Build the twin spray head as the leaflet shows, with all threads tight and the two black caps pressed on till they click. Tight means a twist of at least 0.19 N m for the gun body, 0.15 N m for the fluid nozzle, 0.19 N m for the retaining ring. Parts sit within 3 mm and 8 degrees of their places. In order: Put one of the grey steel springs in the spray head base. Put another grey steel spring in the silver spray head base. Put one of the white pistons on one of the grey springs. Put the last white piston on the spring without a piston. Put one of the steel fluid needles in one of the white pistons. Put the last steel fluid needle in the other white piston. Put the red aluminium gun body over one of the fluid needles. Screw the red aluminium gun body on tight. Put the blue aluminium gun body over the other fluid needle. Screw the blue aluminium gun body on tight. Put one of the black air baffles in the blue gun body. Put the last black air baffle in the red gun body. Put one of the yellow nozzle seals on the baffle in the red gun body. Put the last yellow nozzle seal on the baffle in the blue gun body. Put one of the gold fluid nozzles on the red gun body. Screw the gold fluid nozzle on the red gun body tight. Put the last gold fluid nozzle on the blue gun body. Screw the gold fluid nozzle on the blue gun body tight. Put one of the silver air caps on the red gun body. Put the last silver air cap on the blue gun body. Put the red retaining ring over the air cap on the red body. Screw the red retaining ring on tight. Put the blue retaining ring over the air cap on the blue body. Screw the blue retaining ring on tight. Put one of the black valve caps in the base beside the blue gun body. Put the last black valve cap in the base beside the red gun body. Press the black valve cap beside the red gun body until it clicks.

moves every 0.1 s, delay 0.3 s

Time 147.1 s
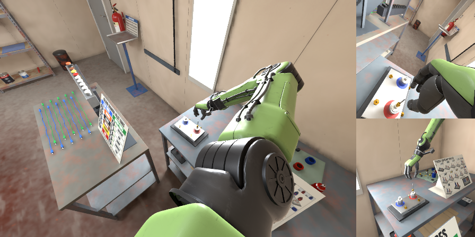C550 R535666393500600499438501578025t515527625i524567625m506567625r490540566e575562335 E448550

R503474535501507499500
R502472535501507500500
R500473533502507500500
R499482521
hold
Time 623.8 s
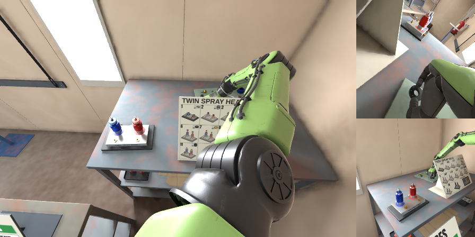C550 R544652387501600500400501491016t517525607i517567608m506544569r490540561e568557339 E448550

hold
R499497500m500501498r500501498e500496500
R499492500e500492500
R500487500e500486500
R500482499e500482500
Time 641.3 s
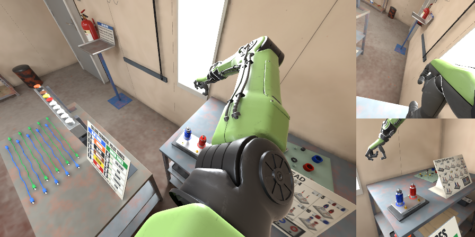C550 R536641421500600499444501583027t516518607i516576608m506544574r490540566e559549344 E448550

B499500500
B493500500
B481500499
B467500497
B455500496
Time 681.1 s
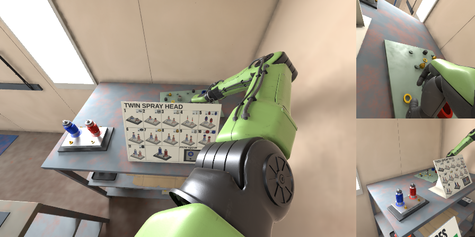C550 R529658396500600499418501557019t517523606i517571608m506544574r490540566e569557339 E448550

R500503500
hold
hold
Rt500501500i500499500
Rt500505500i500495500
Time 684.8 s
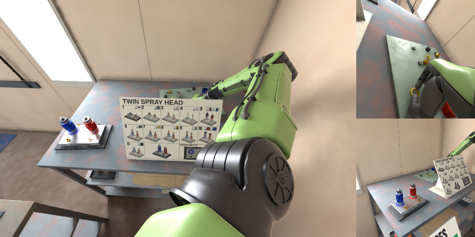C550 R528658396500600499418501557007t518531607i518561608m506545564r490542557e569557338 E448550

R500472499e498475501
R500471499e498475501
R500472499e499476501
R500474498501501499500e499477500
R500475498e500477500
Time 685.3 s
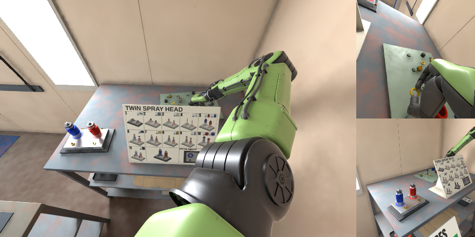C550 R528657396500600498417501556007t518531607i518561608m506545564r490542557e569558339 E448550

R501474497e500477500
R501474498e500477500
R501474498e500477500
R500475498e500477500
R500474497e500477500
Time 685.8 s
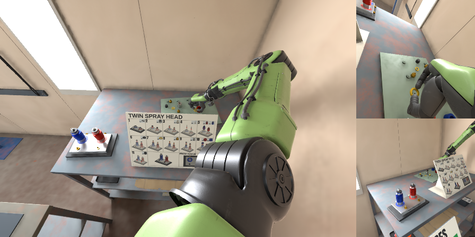C550 R528657396500600498417501556007t518531607i518561608m506545564r490542557e569557339 E448550

R500473498e500477500
R501473498e500477500
R501474498e500477500
R501475498e500477500
R500474498e500477500
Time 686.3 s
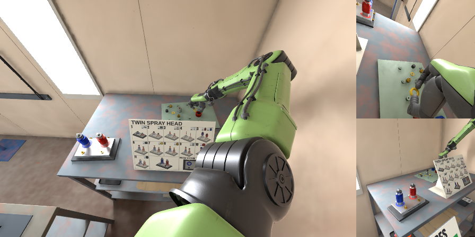C550 R528657396500600498417501556007t518531607i518561608m506545564r490542557e569557339 E448550

R500475497t498502499i501494497e500477500
R500478498e502478499
R501484498e502483499
R500491499e501491499
hold
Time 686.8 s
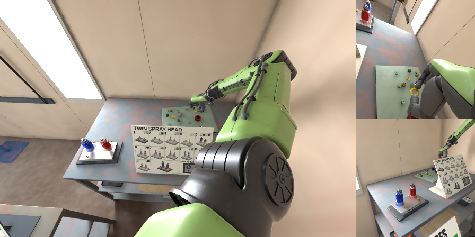C550 R528657396500600498417501556007t517531607i518561608m506545564r490542557e569557339 E448550

hold
hold
B500500504
B500500513
B500500525
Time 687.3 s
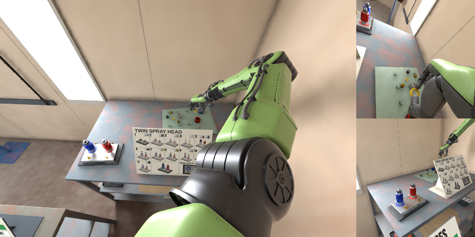C550 R528658396500600499418501557007t517530607i518561608m506545564r490542557e569557338 E448550

R498499500 B500500537
B500500547
B500500556
R498499499 B500500564
B500500572
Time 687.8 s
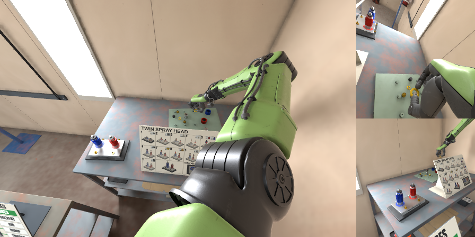C550 R528658396500600499418501557007t517530607i518561608m506545564r490542557e569557339 E448550

B500500577
B500500581
R499500500 B500500583
B500500583
B500500582
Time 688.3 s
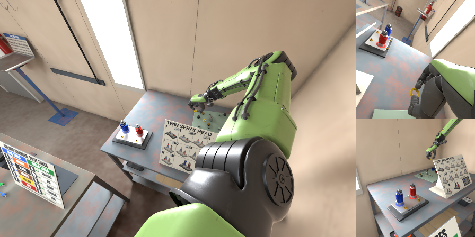C550 R528658396500600499418501557007t517530607i518561608m506545564r490542557e572556337 E448550

B500500579
B500500575
Rt500503498 B500500569
B500500561
B500500552
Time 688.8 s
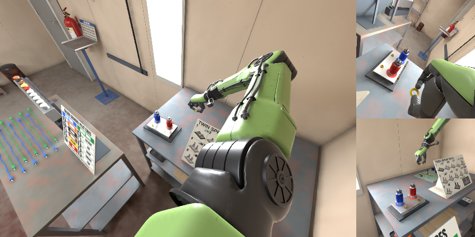C550 R528658396500600499418501557007t517530607i518561608m506545564r490542557e572556337 E448550

R501500499 B500500542
B500500532
B500500521
R501500500 B500500509
R502500500
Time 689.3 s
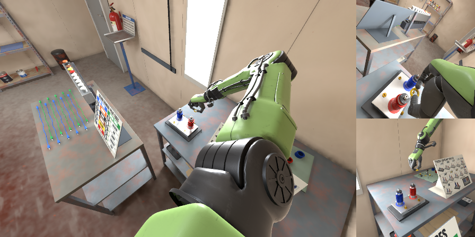C550 R528658396501600499418501557007t517530607i518561608m506545564r490542557e571556338 E448550

hold
hold
hold
hold
R500500501500501500500
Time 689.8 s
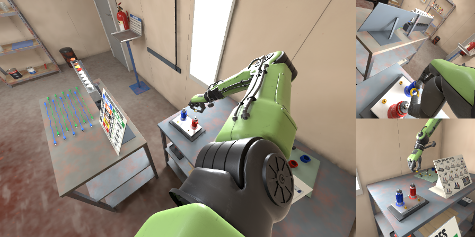C550 R528658396500600499418501557007t517530607i518561608m506545564r490542557e569557339 E448550

R501500502500503500500
R502500503500506500500
R502500504500507500500
R502500506500509499500
R502500507500510499500
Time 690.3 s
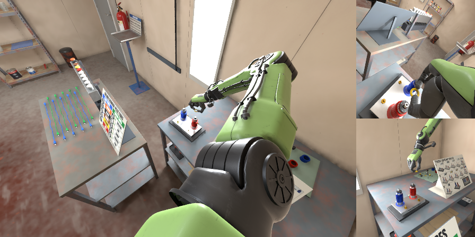C550 R529658396500600499420501559007t517530607i518561608m506545564r490542557e569557339 E448550

R502500507500511500500
R503500506500510500500
R503500505500509500500
R502499505501508500500
R501499504501507500500
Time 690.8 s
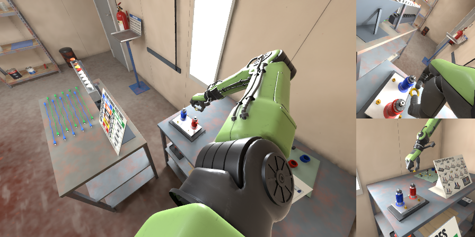C550 R530658399501600499430501571007t517530607i518561608m506545564r490542557e568556339 E448550

R500499503500504500500
R500500501500502500500i501496498
hold
hold
hold
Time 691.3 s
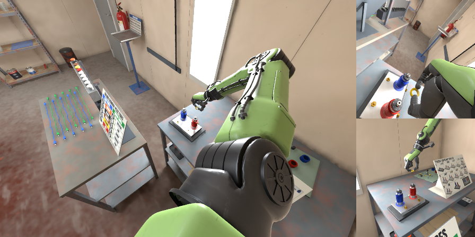C550 R531658402500600499439501580007t517530607i518561608m506545564r490542557e567555340 E448550

R500502500
R500508500e500509500
R500516500e500517500
R500524501e501522500
R499529501e501524499
R499528501e501524499
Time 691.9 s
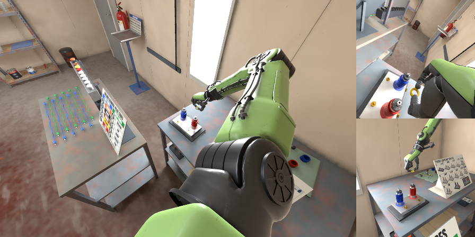C550 R531658402500600499440501580007t517531607i518561608m506545564r490542557e568555340 E448550

R499526501e501524500
R499525502e500523500
R499522502e500522500
R499516502e499518501
hold
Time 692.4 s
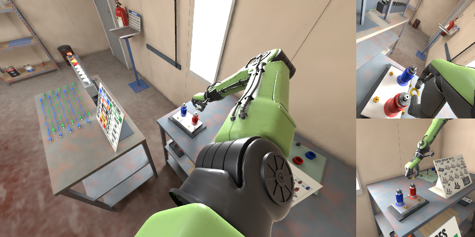C550 R531659401501600500440501580007t517531607i518561608m506545564r490542557e568556339 E448550

hold
hold
hold
hold
R499500500t501503498
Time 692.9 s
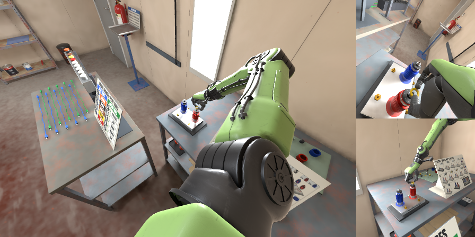C550 R531658402500600499440501580007t517531607i518561608m506545564r490542557e567555340 E448550

R498499500
hold
hold
hold
hold
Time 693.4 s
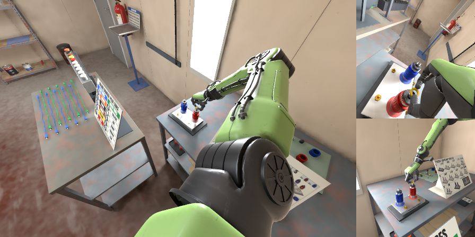C550 R531658402500600499440501580007t518531607i518561608m506545564r490542557e567555340 E448550

R500501500
R500503499
R500504499
hold
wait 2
R500500500500501500500
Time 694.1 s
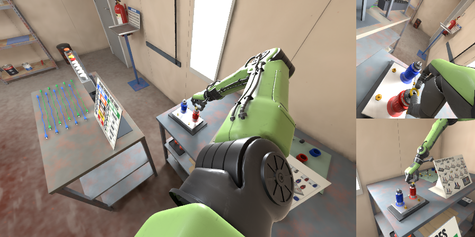C550 R531658402500600499440501580007t518531607i518561608m506545564r490542557e567555340 E448550

R500500501
R500500501500501500500
hold
hold
hold
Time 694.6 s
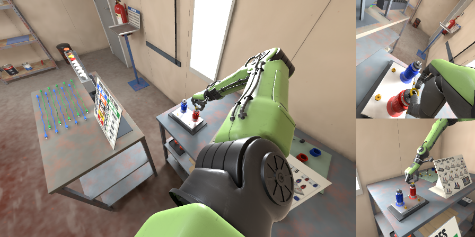C550 R531658402500600499441501580007t518531607i518561608m506545564r490542557e567555340 E448550

R499500499
R499503499
R500504500
R500503500
hold
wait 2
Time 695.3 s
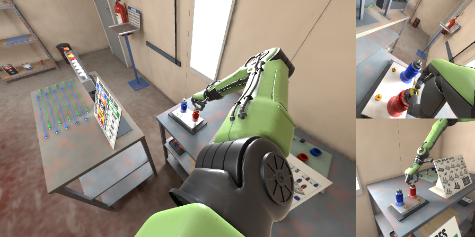C550 R531658402500600499441501581007t518531607i518561608m506545564r490542557e567555340 E448550

R500502500
R500506500e501507500
R500508500e501509500
R500506500e500506500
hold
hold
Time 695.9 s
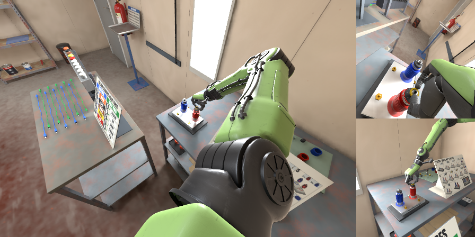C550 R531658402500600499441501581007t518531607i518561608m506545564r490542557e567555340 E448550

hold
hold
Rt500501499i500498499
Rt500499500i500501500
Rt500498500i500502500
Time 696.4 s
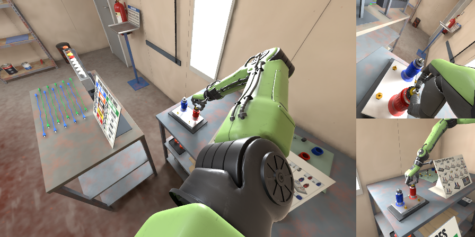C550 R531658402500600499441501581007t518531607i518561608m506545564r490542557e567555340 E448550

Rt500496500i500504500
Rt499492501i499509500m500499503r500499503
Rm500499506r500499505
Rt499497500m500499507r500498506
Rm500500506r500499505
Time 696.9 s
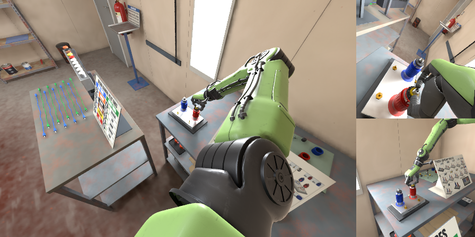C550 R531658402500600499441501581010t518529607i518563608m506545564r490542557e567555340 E448550

Rt500500499
Rm500500502r500500502
hold
Rm500500501r500500501
hold
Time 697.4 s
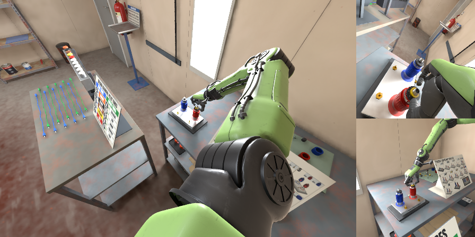C550 R531658402500600499441501581019t517523607i517571608m506544573r490540565e567555340 E448550

hold
hold
hold
R499499500
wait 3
R500498499
R500494499e500494500
R500486499e500487500
R499479500e500480500
R499472500e500477500
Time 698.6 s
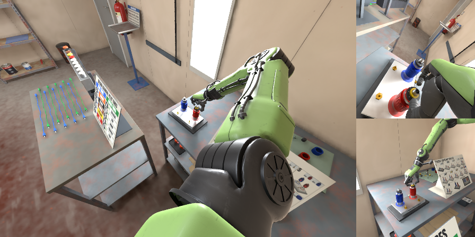C550 R531658402500600499441501581020t517523607i517571608m506544574r490540566e567555340 E448550

R500470499e500476500
R501471498e500477500
R501472498e500477500
R500473497e500477500
R500474497e500477500
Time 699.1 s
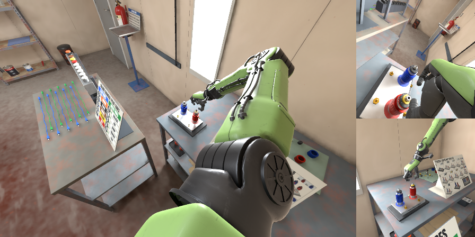C550 R530657403500600499441501580020t517523607i517571608m506544574r490540566e567553340 E448550

R500476497e501477500
R501482497e501481499
R501491498
hold
hold
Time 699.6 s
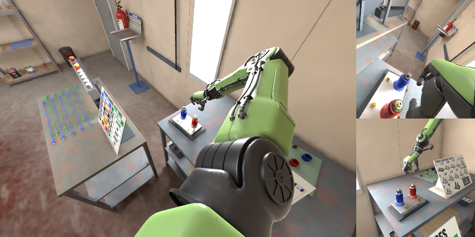C550 R530657403500600499441501580020t517523607i517571608m506544574r490540566e567553340 E448550

hold
hold
hold
B504500493
B511500480
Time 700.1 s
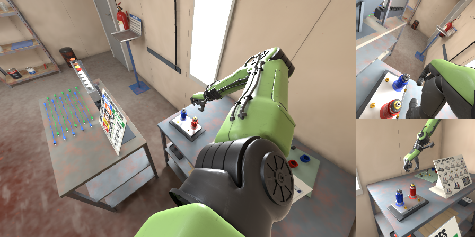C550 R530658402500600499441501581020t517523607i517571608m506544574r490540566e567555340 E448550

R500500500 B520499463
R500501501 B527499448
B533498437
R501501501 B537498430
B539497426
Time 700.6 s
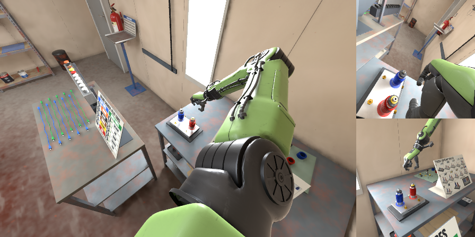C550 R530658403500600499441501581020t517523607i517571608m506544574r490540566e566555341 E448550

B539497426
B537497430
B533498440
B527499451
R499499500 B519499465
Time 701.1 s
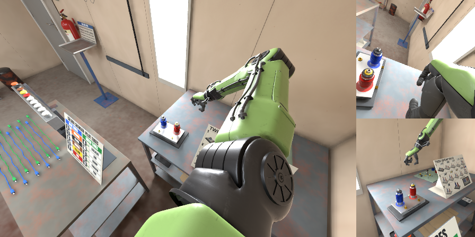C550 R531658402500600499441501581020t517523607i517571608m506544574r490540566e567555340 E448550

B510500480
B504500488
R499498498 B500500481
R500499498 B499500463
R502500499 B499500447
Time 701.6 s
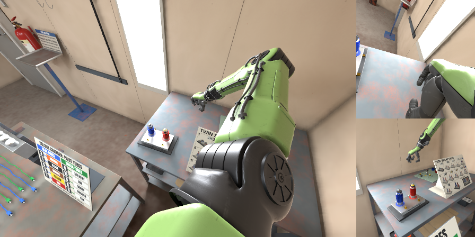C550 R531658402500600499441501581020t517523607i517571608m506544574r490540566e568555339 E448550

B500500439
B500500441
R500500500 B500500452
B500500469
R497499500
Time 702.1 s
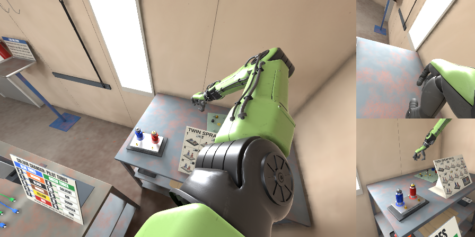C550 R531658402500600499441501581020t517523607i517571608m506544574r490540566e567555340 E448550

R496499500
hold
hold
hold
hold
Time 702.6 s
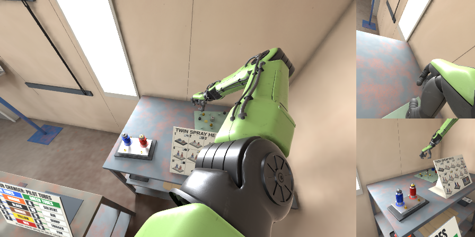C550 R531658402500600499441501581020t517523607i517571608m506544574r490540566e567555340 E448550

R503499502500502500500t500501500i500499500
R507499505500503500500
R512499508499506500500
R516499509499508499500
R520498512499509499500
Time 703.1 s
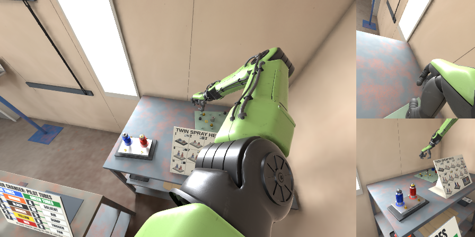C550 R530658402500600499441501581020t517523607i517571608m506544574r490540566e567555340 E448550

R522497514500510500500
R523496515500511500500
R524495515500512500500
R522494515500511499500
R521494515501511499500
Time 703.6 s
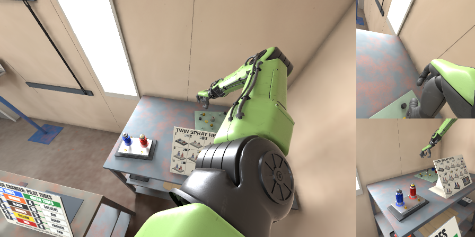C550 R540657408500600498453502588018t517523607i517570608m506544574r490540566e566555340 E448550

R519494514501510500500
R518494511501509500500
R514495508501507500500
R509496505501505500500
R505498503
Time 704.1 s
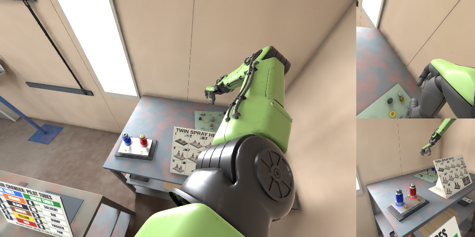C550 R551654416500600498472502596018t517523607i517570608m506544574r490540566e565555341 E448550

hold
hold
hold
hold
hold
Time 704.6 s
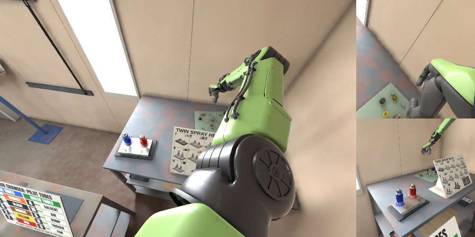C550 R556653419500600499479501598018t517523607i517570608m506544574r490540566e564555342 E448550

R499503500e499503500
R499508500e499508500
R500514500e500515500
R500520500e500519500
R500525500e499522500
R500529500e498524501
R500528501e498523501
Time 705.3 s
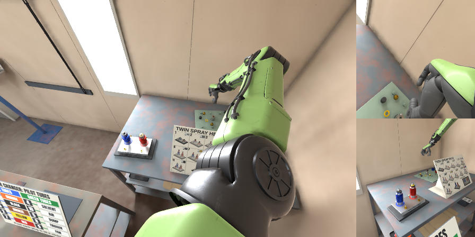C550 R556653419500600499479501598018t517523607i517570608m506544574r490540566e564554342 E448550

R500527502e499523501
R500525502e500523500
R500526502e500523500
R501526502e500523500
R500525502e500523500
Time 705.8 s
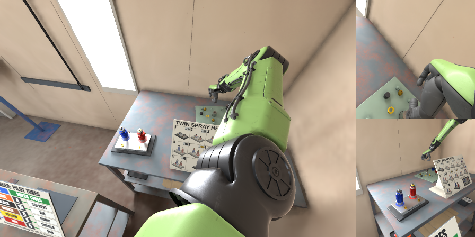C550 R556654418501600500480501598018t517523607i517570608m506544574r490540566e564555342 E448550

R500526502e500523500
R500526502e499523500
R500526502e499523500
R500526502e499523500
R500525502e500523500
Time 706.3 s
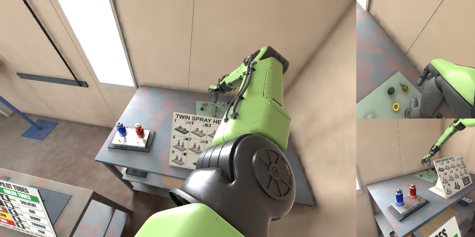C550 R556654418501600500480501598018t517523607i517570608m506544574r490540566e564553342 E448550

R500525502e500523500
R500522502e500523500
R500518502e501521500
R500511501e501514500
hold
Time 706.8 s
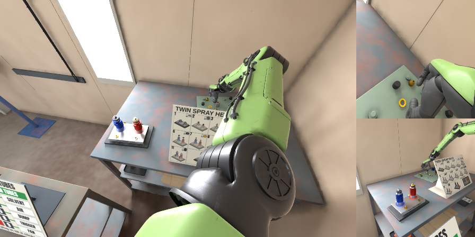C550 R556653418501600499480501598018t517523607i517570608m506544574r490540566e564553342 E448550

hold
hold
hold
hold
R501500500
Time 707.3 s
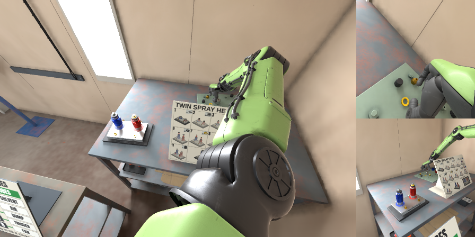C550 R556653419500600499479501598018t517523607i517570608m506544574r490540566e564555342 E448550

R502499501
hold
hold
hold
R500502500
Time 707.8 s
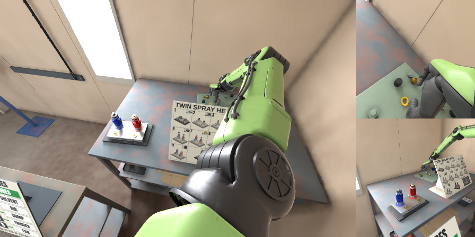C550 R556652419500600499479500598018t517523607i517570608m506544574r490540566e564555342 E448550

R500509500e500509500
R500518500e500517500
R500525500e499522500
R500528500e499524501
R500526501e499523501
R500521501e500523500
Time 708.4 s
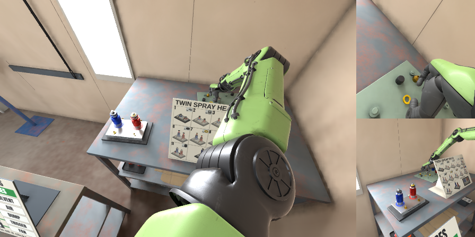C550 R556652419500600499479501598018t517523607i517570608m506544574r490540566e564555342 E448550

R500514501e500516500
hold
hold
hold
Ri499501500
